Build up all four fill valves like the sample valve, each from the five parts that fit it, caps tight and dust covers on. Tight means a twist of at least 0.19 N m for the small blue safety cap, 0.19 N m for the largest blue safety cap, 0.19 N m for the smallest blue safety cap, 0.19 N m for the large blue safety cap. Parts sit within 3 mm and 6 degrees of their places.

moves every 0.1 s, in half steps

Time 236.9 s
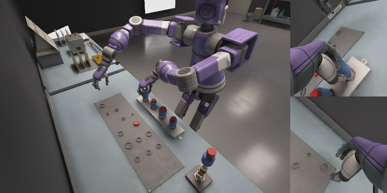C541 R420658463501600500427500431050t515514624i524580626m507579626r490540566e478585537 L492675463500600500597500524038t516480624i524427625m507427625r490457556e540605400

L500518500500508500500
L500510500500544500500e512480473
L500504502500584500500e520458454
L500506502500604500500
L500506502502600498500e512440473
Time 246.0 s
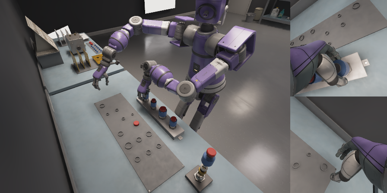C541 R420658463500600500427500431050t515514624i524580626m507579626r490540566e478585537 L492679463521594527558466574055t515488624i523418625m506419625r490460566e546632411

L506500497500392500500e467456511
L506500497500406500500e471460513
L504500498500424500500e477466512
L502500498500456498500
L502500500500486498500
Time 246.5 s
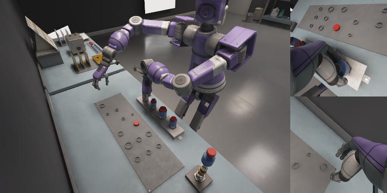C541 R420658463501600500427500431050t515514624i524580626m507579626r490540566e478585537 L492679463501594534501466594055t515488624i523418625m506419625r490460566e540623413

hold
hold
Lt499497500i500503500m500503500
L498500500500502500500t499491500i500508500m500508500
L498500500500504500500t500488500i500512500m500512500
L500500500500504500500t500501500i500512500m500512500
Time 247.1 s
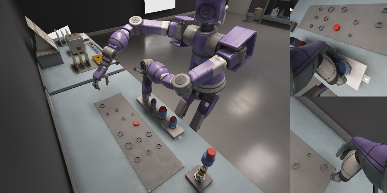C541 R420658463501600500427500431050t515514624i524580626m507579626r490540566e478585537 L492679463501594534502466594045t515484625i524424626m506424626r490460566e540623413

L500500500500504500500t501498499i500500499m500500499
L500500502500508500500t500491498i500500499m500501498r500500498
L498500504500520500500t500484498i499501499m500501498r500500497
L498500502500536500500t500487499i499504500m500504499r500500497e499484484
L496500500502554500500i499507499m500507499r500500497
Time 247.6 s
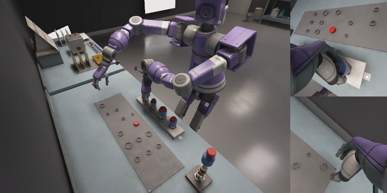C541 R420658463501600500427500431050t515514624i524580626m507579626r490540566e478585537 L492679463505594533513467593044t515483624i524423625m506424625r490460563e540621412

L494500501502572500500r500500497
L494500503502594500500r500500497e509490471
L494500505502608500500r500499497
L495500507500614500500
L497500506500616500500t499488498i500506499r500499498
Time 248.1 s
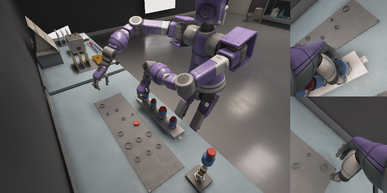C541 R420658463501600500427500431050t515514624i524580626m507579626r490540566e478585537 L492679463530594516582466546044t515484625i523424625m506425625r490459558e541617405

L499500506502618498500
L501500508502616498500r500499498
L503500508502616500500e499480488
L505500506502616500500e496480496
L505500506500616498500
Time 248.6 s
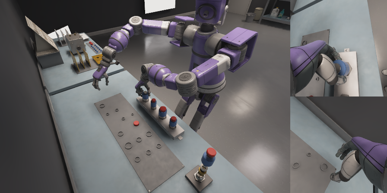C541 R420658463501600500427500431050t515514624i524580626m507579626r490540566e478585537 L492679463528594481579466449044t515484624i524425625m506424625r490458556e541612401

L507500505500618498500
L506500503500620498500
L506500501500620500500e488512525
L508500499500616500500
L508500499498616500500e491526535
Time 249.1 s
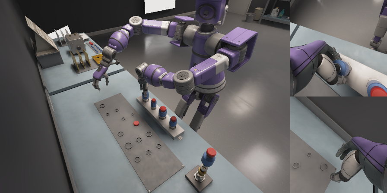C541 R420659463501600500427501431050t515514624i524580626m507579626r490540566e478585537 L492679464496594467491466406044t515484624i524425625m506425625r490458556e539613406

L506500497498618500500e490520539
L506500495498616498500
L505500493498616500500
L503500494498614500500e491500529
L501500494498602500500
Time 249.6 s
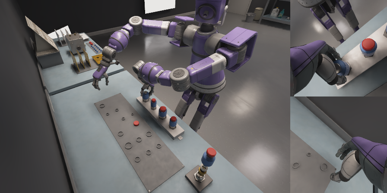C541 R420658463501600500427500431050t515514624i524580626m507579626r490540566e478585537 L493679463469594488413466464044t515484624i524425625m506425625r490458556e536615414

L502500496498580500500
L500500498498546502500
hold
L500500500
L500500500500500500500
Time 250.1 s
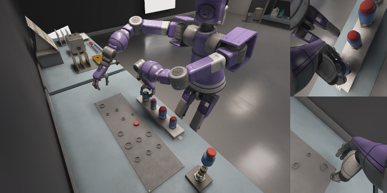C541 R420658463501600500427500431050t515514624i524580626m507579626r490540566e478585537 L493679463466594500406466499044t515484624i524425625m506425625r490458556e535615416

hold
hold
L500500500498498502500t500491499i499504500m500504499r500499500
L500500500498496502500t500497500i500501500m500501500r500499500
L500500500500496502500t500501500i500499500m500499500r500501500
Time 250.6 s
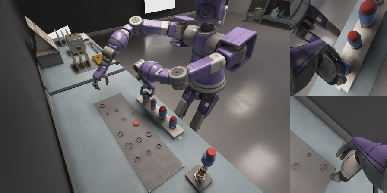C541 R420658463501600500427500431050t515514624i524580626m507579626r490540566e478585537 L493679463466594499406466498045t515484624i524424625m506424625r490457556e535614416

L500500500500492500500t500501500i500499500m500499500r500501500
L500500502500468500500t500502500i500498500m500498500
L498500504500440500500t500502500i500497500m500498500
L498500504500414502500t500504500i500496500m500496500
L496500504500400502500t500502500e512514479
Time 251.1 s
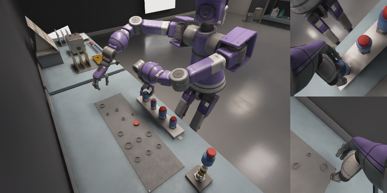C541 R420658463501600500427500431050t515514624i524580626m507579626r490540566e478585537 L493679463469594485415466460052t515488625i524421625m506421625r490458556e537617415

L494500505500394500500m500497500r500501503
L494500505500392500500i500499500r500501505
L494502505500392500500r500500506
L494500503500390502500r500501506e519512470
L494500501500390502500r500501505
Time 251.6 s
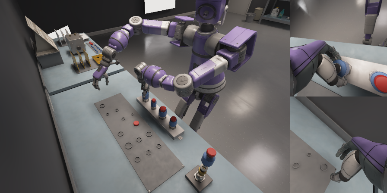C541 R420658463501600500427500431050t515514624i524580626m507579626r490540566e478585537 L492679464496594465489465407056t515489625i524419625m506418625r490459563e541621408

L494500499502394500500t500499500
L496502498502394500500
L496500496500392502500
L496498496500392502500
L495500494500392500500e510516497
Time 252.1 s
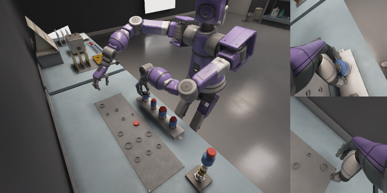C541 R420658463501600500427500431050t515514624i524580626m507579626r490540566e478585537 L492679463526594478573466441055t515488625i524419625m506418625r490460566e546626404

L497502494500392500500
L499500494500392500500
L500500496500390500500
L502500496500390500500e501522528
L503500494500390500500
